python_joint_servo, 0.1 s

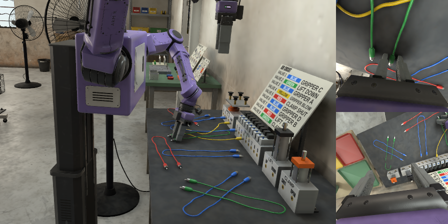R joints 170 32 42 105 4 -109 78, 391 -163 459, 0 0 -100, 0 100 0, 94. L joints 109 66 33 134 -78 -63 -69, 269 224 20, -23 -15 -96, 55 -84 0, 24. Torso joints 831. Base. Camera 305 -1079 541, -6 95 -30, 100 8 5
right.servo_j([2.963, 0.558, 0.736, 1.835, 0.078, -1.898, 1.365])
right.gripper.move(0.094)
left.servo_j([1.895, 1.147, 0.576, 2.332, -1.362, -1.108, -1.205])
left.gripper.move(0.024)
torso.move(0.831)
base.move(0.000, 0.000, 0.000)

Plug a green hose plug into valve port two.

left.servo_j([1.886, 1.141, 0.577, 2.327, -1.370, -1.099, -1.205])
